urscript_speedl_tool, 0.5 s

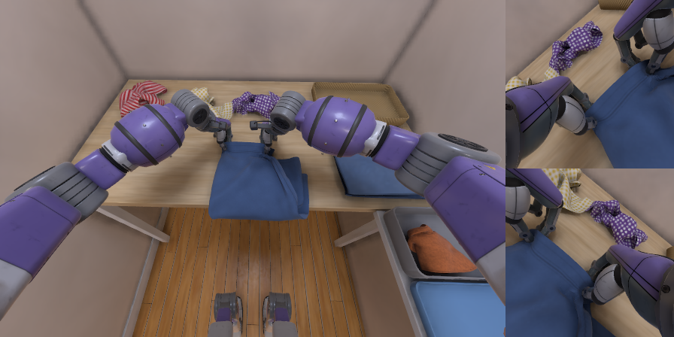R 47 493 400, -4 98 -21, -14 21 97, 2, tips 16 38 124, 24 54 125, 6 54 124, -10 43 56. L -97 494 412, 3 98 -19, -32 -17 -93, 0, tips 16 -41 123, 25 -53 125, 5 -53 124, -10 -43 56. Base. Head 0 57. Camera 1313, 0 84 54, 100 0 0

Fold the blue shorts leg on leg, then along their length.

speedl(in_tool([0.004, -0.012, -0.036, 0.00, 0.00, 0.00]), a=5) # right
rq_move(255) # right
set_thumb([0.000, 0.000, 0.000]) # right
set_index([0.000, 0.000, 0.000]) # right
set_middle([0.000, 0.000, 0.000]) # right
set_ring([0.000, 0.000, 0.000]) # right
speedl(in_tool([0.004, 0.010, -0.036, 0.00, 0.00, 0.00]), a=5) # left
rq_move(255) # left
set_thumb([0.000, 0.000, 0.000]) # left
set_index([0.000, 0.000, 0.000]) # left
set_middle([0.000, 0.000, 0.000]) # left
set_ring([0.000, 0.000, 0.000]) # left
set_base([0.000, 0.000, 0.000])
set_head([0.00, 0.00])
